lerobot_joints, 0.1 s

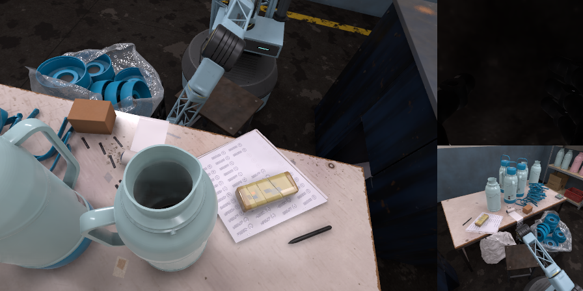R joints 0 76 -22 91 58 26 109, 687 -187 46, -1 1 -100, -99 -16 0, 89, tips 0 -57 176, 30 55 178, 0 55 178, -30 56 178. Torso joints 7. Camera 1231 33 1237, -52 0 -85, -19 97 12
{"j1.pos": 0.3, "j2.pos": 75.8, "j3.pos": -21.7, "j4.pos": 91.5, "j5.pos": 58.5, "j6.pos": 25.9, "j7.pos": 109.1, "grip.pos": 59, "thumb_x.pos": 0.0, "thumb_y.pos": -57.2, "thumb_z.pos": 176.0, "index_x.pos": 30.3, "index_y.pos": 55.3, "index_z.pos": 178.1, "middle_x.pos": 0.0, "middle_y.pos": 55.2, "middle_z.pos": 178.2, "ring_x.pos": -30.3, "ring_y.pos": 55.5, "ring_z.pos": 178.2, "t1.pos": 6.8}

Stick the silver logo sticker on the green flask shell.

{"j1.pos": 0.4, "j2.pos": 76.0, "j3.pos": -21.5, "j4.pos": 91.3, "j5.pos": 57.1, "j6.pos": 25.1, "j7.pos": 103.9, "grip.pos": 59, "thumb_x.pos": 0.0, "thumb_y.pos": -57.7, "thumb_z.pos": 176.0, "index_x.pos": 30.3, "index_y.pos": 55.5, "index_z.pos": 177.2, "middle_x.pos": 0.0, "middle_y.pos": 55.6, "middle_z.pos": 178.2, "ring_x.pos": -30.3, "ring_y.pos": 55.6, "ring_z.pos": 178.3, "t1.pos": 7.3}
